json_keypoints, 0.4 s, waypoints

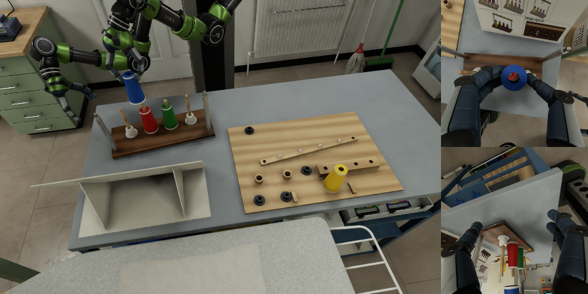R 346 -602 96, 14 39 -91, -94 33 0, 110, tips 0 -65 146, 12 62 147, -12 63 147. L 460 -369 278, 47 2 -88, 1 -100 -1, 33, tips 0 25 145, 12 -24 146, -12 -26 147. Base. Camera 1207 -209 813, -59 10 -80, 21 98 -4
{"right": {"points": [328.4, -649.4, 204.6, 406.9, -623.9, 95.8, 284.2, -580.6, 95.3], "thumb": [0.0, -64.7, 146.0], "index": [11.5, 62.3, 147.1], "middle": [-11.5, 62.9, 146.8]}, "left": {"points": [403.0, -371.0, 384.3, 459.9, -395.1, 278.1, 459.3, -342.6, 278.8], "thumb": [0.0, 24.8, 145.2], "index": [11.5, -24.0, 146.3], "middle": [-11.5, -25.6, 146.7]}, "base": [0.0, 0.0, 0.000]}

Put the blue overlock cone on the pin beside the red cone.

{"right": {"points": [328.3, -649.2, 204.6, 406.9, -623.8, 95.9, 284.1, -580.4, 95.3], "thumb": [0.0, -64.6, 146.1], "index": [11.5, 62.7, 147.0], "middle": [-11.5, 63.3, 146.7]}, "left": {"points": [409.9, -439.7, 372.6, 465.3, -458.0, 266.1, 465.2, -420.3, 266.2], "thumb": [0.0, 11.4, 141.2], "index": [11.5, -14.8, 144.0], "middle": [-11.5, -14.4, 143.8]}}
